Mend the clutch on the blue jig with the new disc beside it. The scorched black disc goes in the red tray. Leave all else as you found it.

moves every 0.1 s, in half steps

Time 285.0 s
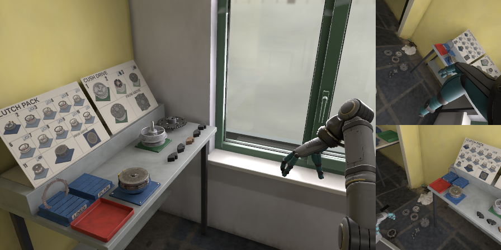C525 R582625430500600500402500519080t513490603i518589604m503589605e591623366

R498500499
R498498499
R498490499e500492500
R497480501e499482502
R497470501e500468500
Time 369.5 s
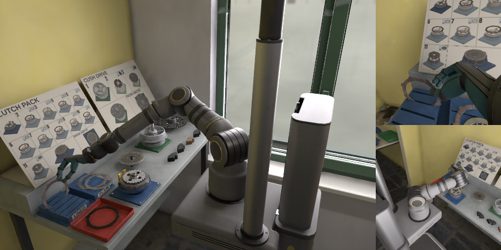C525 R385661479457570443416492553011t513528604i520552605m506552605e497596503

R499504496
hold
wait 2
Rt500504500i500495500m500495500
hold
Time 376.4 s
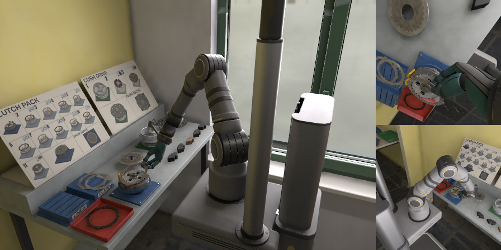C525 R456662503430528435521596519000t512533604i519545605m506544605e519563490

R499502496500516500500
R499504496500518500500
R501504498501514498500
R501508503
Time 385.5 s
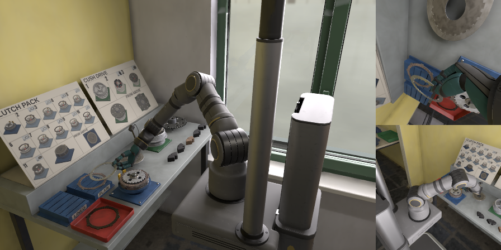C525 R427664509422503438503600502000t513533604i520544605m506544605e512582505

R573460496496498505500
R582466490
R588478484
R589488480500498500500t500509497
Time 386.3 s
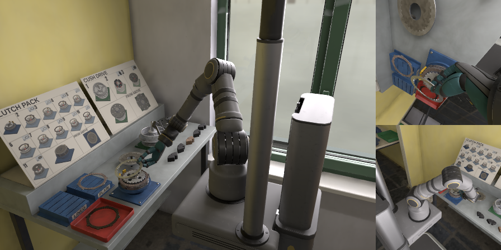C525 R453659504422505437503600505000t513534604i520544605m506544605e528570499

R533516490
R518518496
R507514498
R502510501501500498500
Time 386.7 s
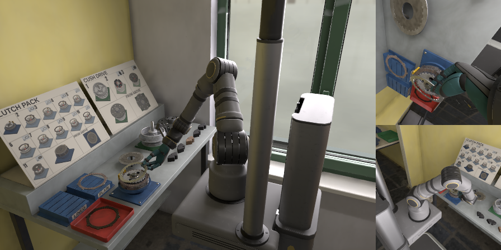C525 R457662503423508437503600508000t513534604i520544605m506544605e529569499

hold
R500502500
hold
hold
R498502499
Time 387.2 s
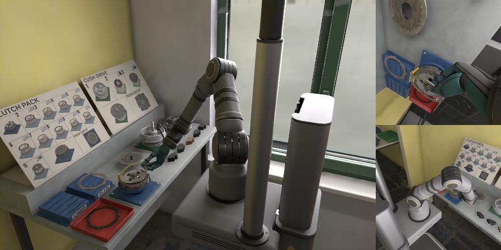C525 R457663503423509437504600509000t513534604i520544605m506544605e529569499

R498504499
R498506499
R499506502
R499506502503500499500
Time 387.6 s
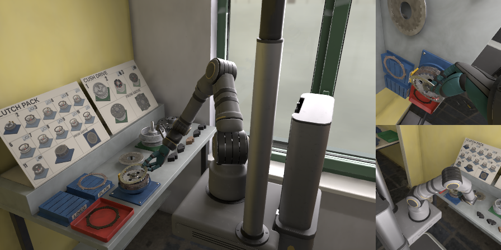C525 R457664503423509437504600509000t513534604i520544605m506544605e529570499

R499506502503500497500
hold
R500504500504500495500
R500502500504500495500
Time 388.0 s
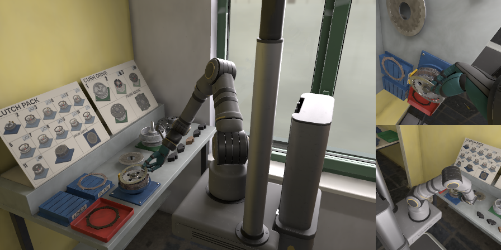C525 R457665503423512437506599511000t513534604i520544605m506544605e529569499

R501502498505500493500
R500502500506500494500i499496498m499498499
R500502500507500492500
R499502502507500492500
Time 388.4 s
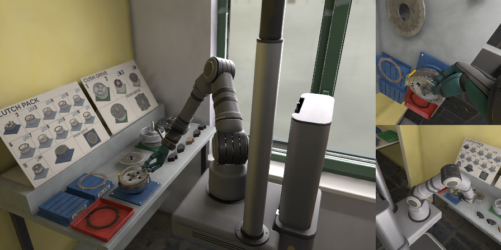C525 R457665503424517438510599514000t512534604i520544605m505544605e527568498

R499500502507500492500
hold
R499500502503500497500
hold
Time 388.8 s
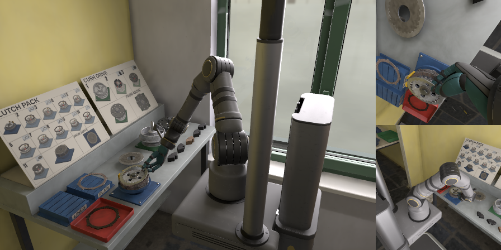C525 R457665503424521438513598517000t512534604i520544605m505545605e526567496

hold
hold
R500500500504500495500
R499500502507500492500
R499502502510500489500
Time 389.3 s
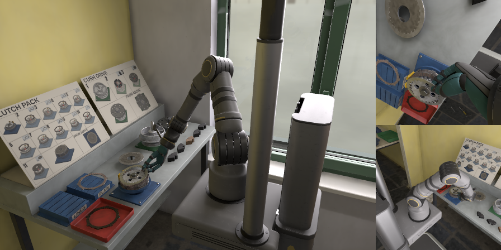C525 R457666503425523439515597518000t512534604i520544605m505545605e525566495

R502502501510500491500
R502502501506500494500
hold
hold
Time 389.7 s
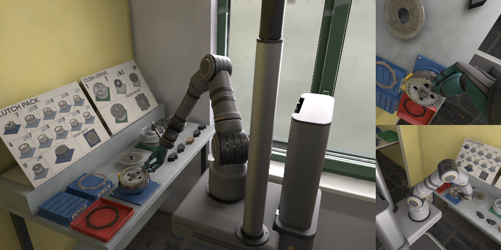C525 R457666503426529440519596523000t512534604i520544605m505545605e524565493

hold
R499498502500498494500t500504499i500498500m500498500
R499496502502496488500t501500500i500499500m500499500
R499494502504494482500t500499500i500501500m500501500
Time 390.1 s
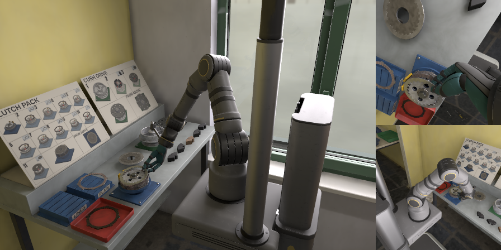C525 R457666504428532439522595523000t513533605i520545606m505545606e523564493

R501496503507494481500t500498499i500502499m500502499
R502496505506496483500t500498499i500503499m500503499
R507498509506498487500t500497500i500503500m500503500
R517498517508500490500i500503500m500503500
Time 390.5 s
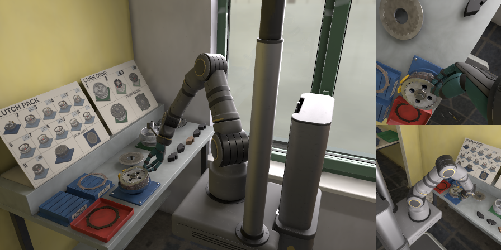C525 R458666505432541439530591527005t512530604i520548605m505548605e520562490

R526498524511500487500
R524492521517500483500
R514486513521500476500t500499500m500501500
R505480504524500473500
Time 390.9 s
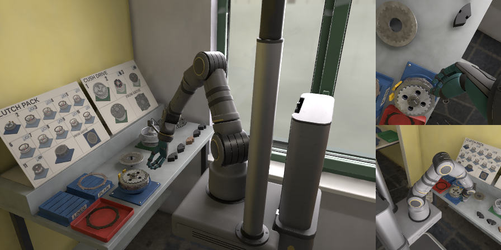C525 R462665508437553443540585536008t512529604i520549605m505550605e519560485

R500480500525500471500
R498482499524500474500
R497486501518500479500
R497490501
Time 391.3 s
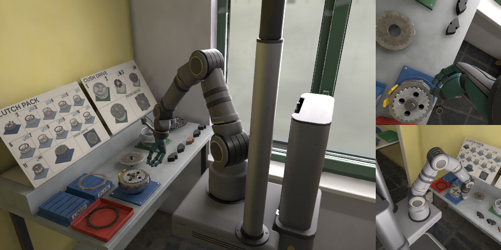C525 R462663508446568451551573545008t512529604i520549605m505550605e516557478

Ri500501501
R500498500503500499500
R500500500
hold
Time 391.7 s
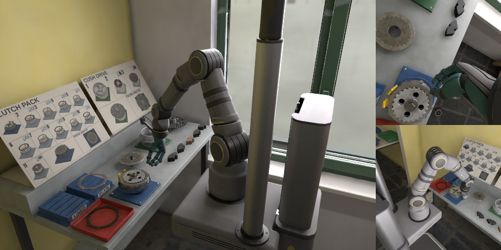C525 R462662508447570452552572547009t512529604i520550606m505550605e515556477

hold
R481500512496500505500t500498500i500501499m500501500
R460500524490500509500
R428504536484498516500i500501500
R403510540480498521500
